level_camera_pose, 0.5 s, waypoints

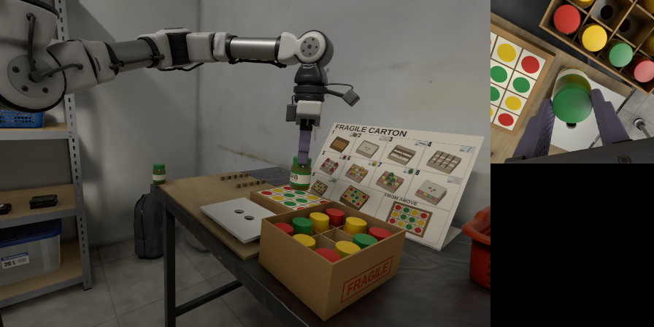R 136 101 546, 0 100 0, -20 0 -98, 40. Base. Camera 302, 1 22 98, 100 -6 0
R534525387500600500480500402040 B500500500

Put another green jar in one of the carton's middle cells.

R550527362500600500480500402000
